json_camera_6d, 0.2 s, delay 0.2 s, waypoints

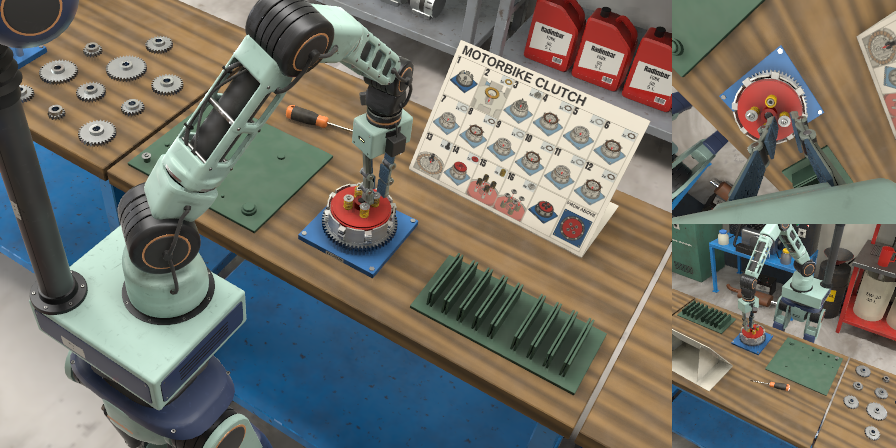R 78 -67 1612, -4 69 72, 81 -40 43, 24. Base. Camera 2113, 5 -69 -72
{"arm": {"position": [0.078, -0.067, 1.612], "rotation": [-0.583, -0.604, 0.543, 0.811, -0.399, 0.428], "gripper": 0.024}, "base": [0.000, 0.000, 0.000]}

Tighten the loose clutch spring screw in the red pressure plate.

{"arm": {"position": [0.079, -0.068, 1.612], "rotation": [-0.998, -0.055, -0.009, 0.034, -0.723, 0.690], "gripper": 0.024}, "base": [0.000, 0.000, 0.000]}
